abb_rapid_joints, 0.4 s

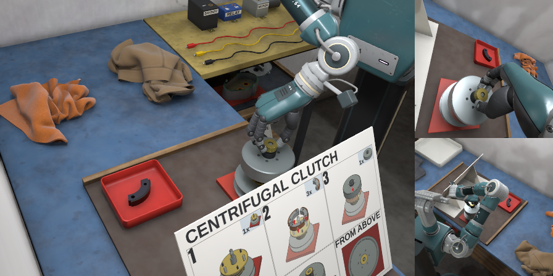R joints 122 12 -118 119 82 -84 138, 447 16 163, 0 1 -100, 83 -56 -1, 21, tips 15 29 124, 24 64 125, 5 64 124, -10 43 56, -22 42 51. Torso joints 630. Base. Camera 1018 378 743, -54 -52 -66, -73 68 6
MoveAbsJ [122.0,11.5,-118.2,119.3,82.1,-83.7,138.0], vmax, fine, tool0;
g_MoveTo 20.7;
Set_thumb [14.7,28.6,124.1];
Set_index [23.9,64.3,125.3];
Set_middle [5.4,64.3,124.4];
Set_ring [-10.4,42.8,55.9];
Set_little [-22.2,41.9,51.0];
Set_torso [629.6];
Set_base [0.0,0.0,0.0];

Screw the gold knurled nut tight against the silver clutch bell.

MoveAbsJ [118.2,3.5,-117.5,102.2,104.9,-97.2,164.5], vmax, fine, tool0;
g_MoveTo 6.0;
Set_thumb [15.8,31.8,124.0];
Set_index [24.0,62.4,125.3];
Set_middle [5.4,63.4,124.4];
Set_ring [-10.6,43.0,55.8];
Set_little [-21.8,41.9,51.1];
Set_base [0.1,-0.1,0.0];
